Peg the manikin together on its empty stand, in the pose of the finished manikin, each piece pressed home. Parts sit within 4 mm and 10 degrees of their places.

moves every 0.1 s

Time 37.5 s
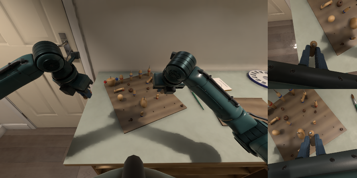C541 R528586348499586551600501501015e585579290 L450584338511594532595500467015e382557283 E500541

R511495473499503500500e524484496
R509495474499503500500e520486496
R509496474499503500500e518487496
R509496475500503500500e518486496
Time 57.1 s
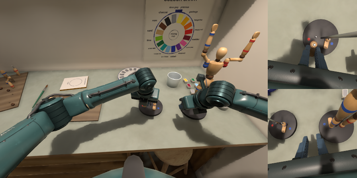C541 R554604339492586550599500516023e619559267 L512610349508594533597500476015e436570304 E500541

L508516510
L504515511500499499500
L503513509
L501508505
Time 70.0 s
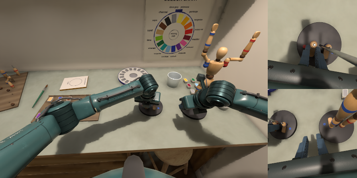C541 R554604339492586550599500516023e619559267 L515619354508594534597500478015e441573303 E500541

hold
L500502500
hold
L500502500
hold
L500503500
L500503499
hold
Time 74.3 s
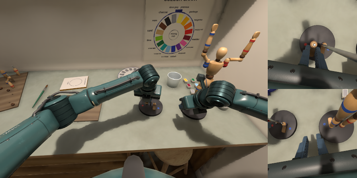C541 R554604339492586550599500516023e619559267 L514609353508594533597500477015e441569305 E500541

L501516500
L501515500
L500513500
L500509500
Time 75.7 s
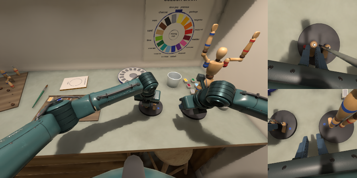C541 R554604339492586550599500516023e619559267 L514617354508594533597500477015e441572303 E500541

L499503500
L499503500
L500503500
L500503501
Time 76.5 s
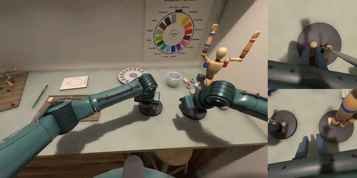C541 R554604339492586550599500516023e619559267 L514619354508594533597499477015e441573303 E500541

hold
L499501501
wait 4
L499501501
hold
hold
L499502501
L499503501
L499504501
L499505501
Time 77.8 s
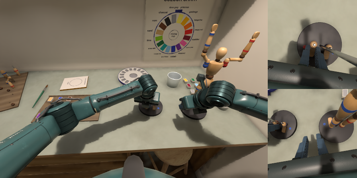C541 R554604340492586550599500516023e619559267 L514619354509594534597499477015e441573303 E500541

hold
hold
hold
L499505501
L499506500
hold
L499507501
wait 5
L499506500
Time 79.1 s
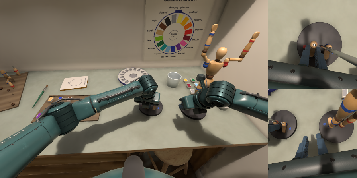C541 R554604340492586550599500516023e619559267 L514619354508594534597500477015e441573303 E500541

L499504500
L499503500
L499502501
L499501501
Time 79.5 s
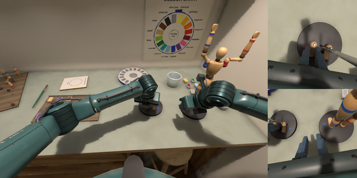C541 R554604340492586550599500516023e619559267 L514619354508594533597500477015e441573303 E500541

L499500501
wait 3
L499499500
hold
L500499500
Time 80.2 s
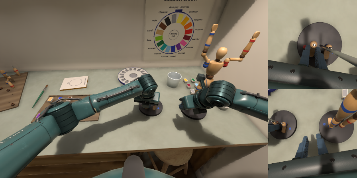C541 R554604340492586550599500516023e619559267 L514619354508594533597499477015e441573302 E500541

hold
hold
L500500500
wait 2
L500501499
L500502499
hold
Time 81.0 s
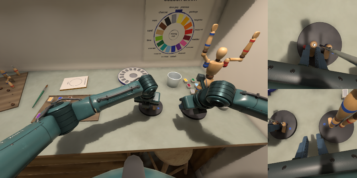C541 R554604339492586550599500516023e619559267 L514619354508594534597500477015e441573302 E500541

L500502499500500500514
L500502499500500500505
hold
hold
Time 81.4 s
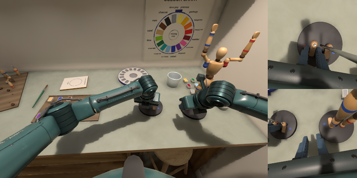C541 R554604339492586550599500516023e619559267 L514619354508594534597500478020e441574302 E500541

L501501500
R500500500 L501499500
L502498500
hold
hold
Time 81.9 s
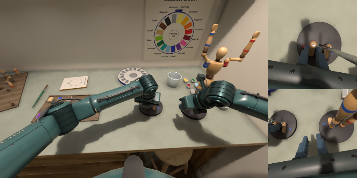C541 R554604339492586550599500516023e619559267 L515619353508594534597500477020e441573302 E500541

L500500500500500500480
hold
hold
L500500500
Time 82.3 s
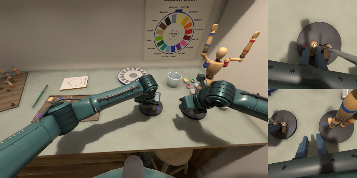C541 R554604339492586550599500516023e619559267 L515619354508594534597500477015e441573302 E500541

hold
hold
L500501500
L500502500
L500503500
hold
L500504500
L500505500
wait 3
L500503501
L500501501
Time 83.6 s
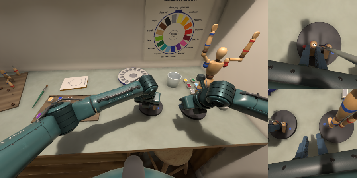C541 R554604340492586550599500516023e619559267 L515619354508594534597500477015e441574303 E500541

L500499501
L500498500
L500497500
L500497500e499495502
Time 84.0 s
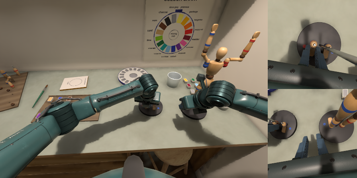C541 R554604339492586550599500516023e619559267 L515618354508594534597500477015e441573302 E500541

L500498500
hold
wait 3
L500501500
L500502500
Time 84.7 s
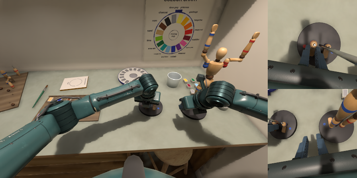C541 R554604339492586550599500516023e619559267 L515618354508594534597500477015e441572303 E500541

L500503500
hold
L500501500500500500515
L500500500500500500506
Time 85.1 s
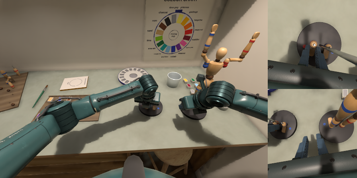C541 R554604339492586550599500516023e619559267 L515619354508594534597500477021e441573303 E500541

hold
hold
hold
hold
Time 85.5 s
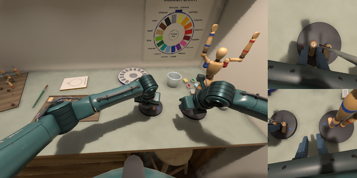C541 R554604339492586550599500516023e619559267 L515619354508594534597500477021e441573303 E500541

hold
hold
hold
L500494500
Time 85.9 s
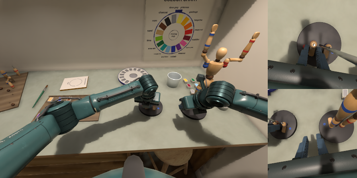C541 R554604339492586550599500516023e619559267 L515619354508594534597500477021e441573303 E500541

L501489501501500500497
L501489501503500500507
L500494501506500499505
L499497501508500498500
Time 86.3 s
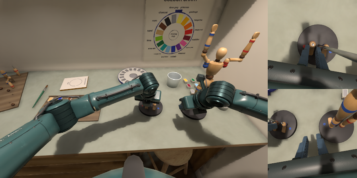C541 R554604339492586550599500516023e619559267 L515615354508592538597500477018e440572303 E500541

L500498500508500498505
L500497500508500498500
L500497500507500498500
L499498500506500499500
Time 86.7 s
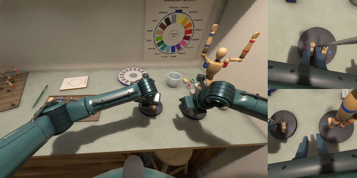C541 R554604339492586550599500516023e619559267 L515614354511587548597500477013e437574302 E500541

L499498500505500499500
L500499500
L500500500501500500503
hold
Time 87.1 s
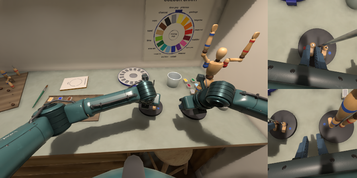C541 R554604339492586550599500516023e619559267 L514613354512584552597500477013e435574302 E500541

L500500500500500500495
hold
hold
hold
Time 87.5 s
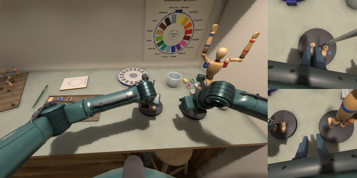C541 R554604339492586550599500516023e619559267 L514613354512584552597500477011e435574302 E500541

L501500503
L501499505
L501500507
L501501507
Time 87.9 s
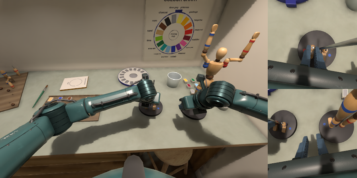C541 R554604339492586550599500516023e619559267 L515613356512584552597500477011e436574302 E500541

L502501507
L502500507
L501499505
L501499504
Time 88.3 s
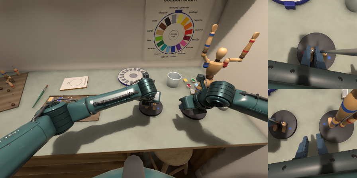C541 R554604340492586550599500516023e619559267 L515613358512585552597500477011e438573303 E500541

hold
L501500504501500500490
hold
L499501502500499500500
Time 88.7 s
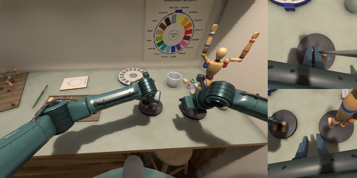C541 R554604339492586550599500516023e619559267 L516613359512584553597500477005e438573303 E500541

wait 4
L500501500
L500502500
L500503500
L500504500
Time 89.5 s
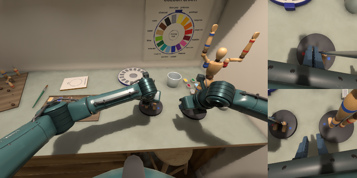C541 R554604339492586550599500516023e619559267 L516613359512584553597500477004e438573303 E500541

L500505500
L500506501
L500506501
L499507501
hold
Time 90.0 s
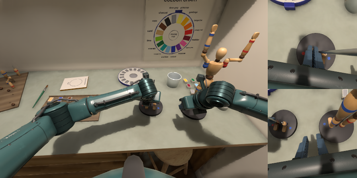C541 R554604340492586550599500516023e619559267 L516614359512584553597500477004e438574303 E500541

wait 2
L499506501
L499504500
L499503501
L500502501
L500500501
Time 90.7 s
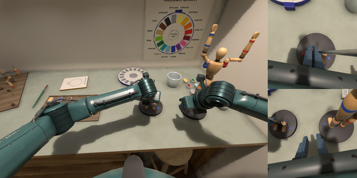C541 R554604340492586550599500516023e619559267 L516614359512584553597500477004e438574303 E500541

L500499501
L500498501
hold
hold
L500500501
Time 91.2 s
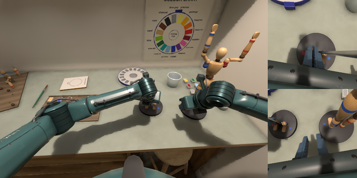C541 R554604339492586550599500516023e619559267 L516614359512585552597500477004e438573302 E500541

L500501501501500500514
L499501501501500500506
hold
hold
hold
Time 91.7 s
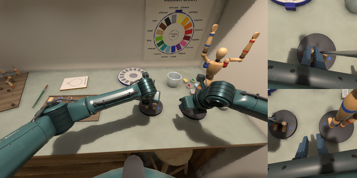C541 R554604339492586550599500516023e619559267 L515614359512584553597500478010e438574302 E500541

hold
L500497493
L497493487e492497502
L494489482
L491488482501502500500
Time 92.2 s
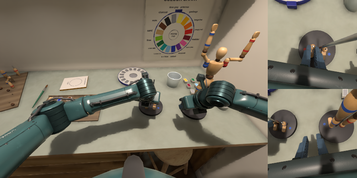C541 R554604339492586550599500516023e619559267 L514611354512584553597500477010e435573303 E500541

L488485482502503499500
L483482483504504499500
L481481484504505499500
L481482486504505499500
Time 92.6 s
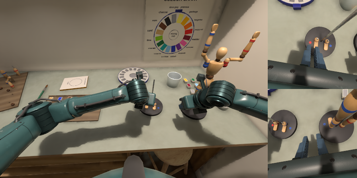C541 R554604339492586550599500516023e619559267 L508603347517581556596500472010e425572302 E500541

L483484487504504499500
L485485488504504499500
L487487490503503499500
L490489492502503500500
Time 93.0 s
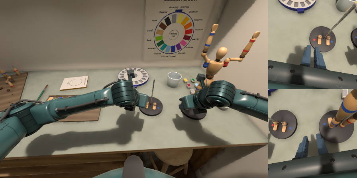C541 R554604339492586550599500516023e619559267 L501597342522577559594500466010e415571300 E500541

L494494495
hold
hold
hold
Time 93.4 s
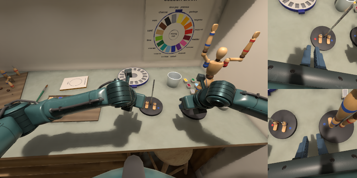C541 R554604339492586550599500516023e619559267 L499595340522577560594500465010e413571299 E500541

R497496498501500500495 L492498498501499499508
R495492496502499500500 L483495496502498499500
R493489495503499501500 L476494495502497499500e478495492
R494488496504500501500 L474494495502497500500
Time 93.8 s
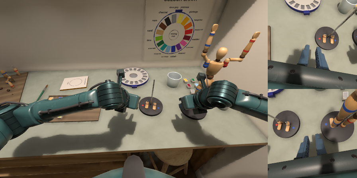C541 R552601338491584553599500517018e619559267 L492593339521575562595500468018e408570297 E500541

R493488495504500501500 L472494495502497500500
R493487495504500501500 L468493494502497499500
R492486494504500501500 L465492495503496499500
R491485494505500501500 L463491495503496499500
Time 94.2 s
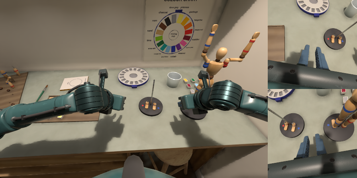C541 R549596336490581557599501517018e619558267 L480591337519573565596500471018e396568291 E500541

R491485494505500501500 L463490494503496500500
R491484494505499501500 L463491493503496500500
R492484494505499500500 L464491494503496499500e469486475
R492486495505500500500e499497504 L466491495502497499500
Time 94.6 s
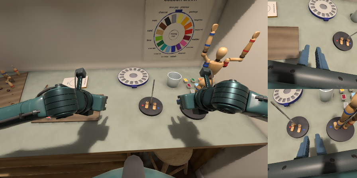C541 R545589333489577563598500518018e619558268 L465587334516570570597500477018e383564281 E500541

R492488495504500501500 L469491495502497499500
R493489495504500501500 L472492495502497500500
R494490496503500501500 L475494495502497500500
R495491497503500501500 L479495496502498500500
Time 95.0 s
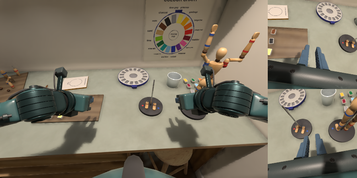C541 R542584331488572568599501517018e619557269 L451583332514567573598500481018e373558270 E500541

R497494498 L487498498
L495499500500499500500
hold
hold
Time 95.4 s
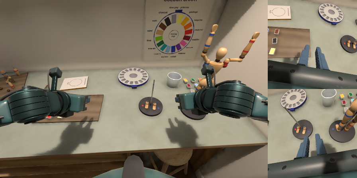C541 R541583331487572569598501517018e618557269 L449583332513567573598500482018e371557267 E500541

hold
B500501500
B500502500
B500504500
B500506500
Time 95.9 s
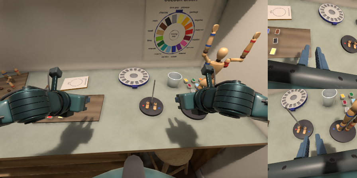C541 R541583331487572569598501517018e619557269 L449583332513567573598500482018e371557267 E500541

B500508500
B501509500
B501511501
B501513501
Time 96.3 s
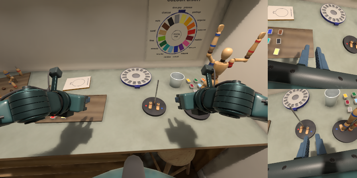C541 R541583331487572569598501517018e619557269 L449583332513567573598500482018e371557267 E500541

B500515501
B500516500
B500517500
B501519500
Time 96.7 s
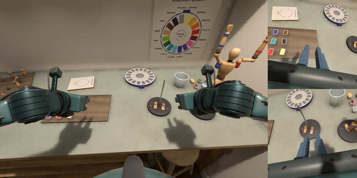C541 R541583331487572569598501517018e619557269 L449583332513567573598500482018e372557267 E500541

B501521501
R499500500 B501522501
B501523501
B501525501
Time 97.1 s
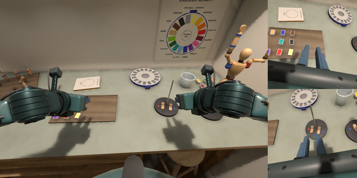C541 R541583331487572569598501517018e620557269 L449583332513567573598500482018e372557267 E500541

B501527501
B501528501
B501529500
B501530501
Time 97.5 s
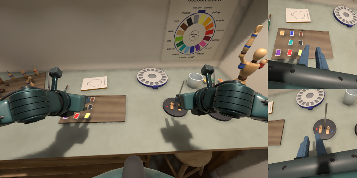C541 R541583331487572569598501517018e620557269 L449583332513567573598500482018e372557267 E500541

B501531501
B501532501
B502534501
B502535501
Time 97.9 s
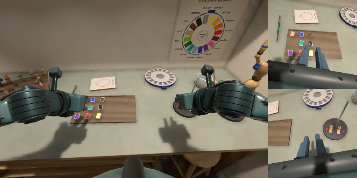C541 R541583331487572569598501517018e620557269 L449583332513567573598500482018e373557267 E500541

B501536501
B501537501
B501538501
B502538501
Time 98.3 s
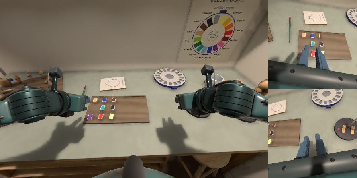C541 R541583331487572569598501517018e620557269 L449583332513567573598500482018e373557267 E500541

B502539501
B502539501
B501540501
B501541502
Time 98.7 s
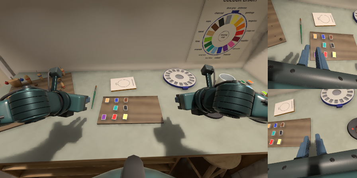C541 R541583331487572569598501517018e618557269 L449583332513567573598500482018e371557267 E500541

B501542502
B502542501
B502542501
B502542501
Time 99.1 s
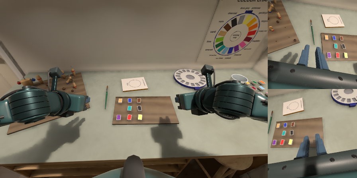C541 R541583331487572569598501517018e621557269 L449583332513567573598500482018e373557267 E500541

B501542501
B501542501
B501542502
B502542502
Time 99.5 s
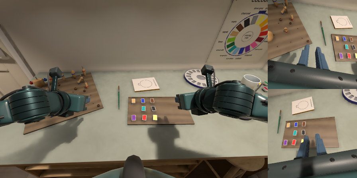C541 R541583331487572569598501517018e621557269 L449583332513567573598500482018e373557267 E500541

B502543501
B502543501
B501542501
B501541501
